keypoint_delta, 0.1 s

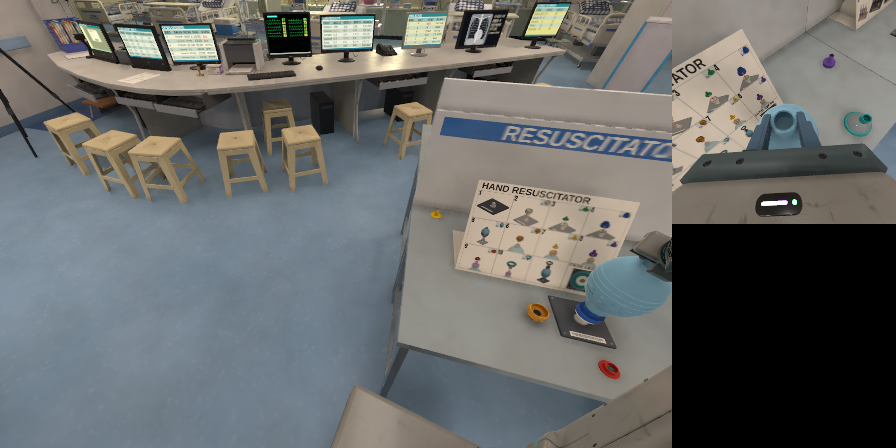R 701 458 357, 59 67 45, 59 1 -80, 35. Base. Camera 735, 0 69 72, 100 0 0

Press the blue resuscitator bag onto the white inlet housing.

R500506500508500490492500510 B500500500
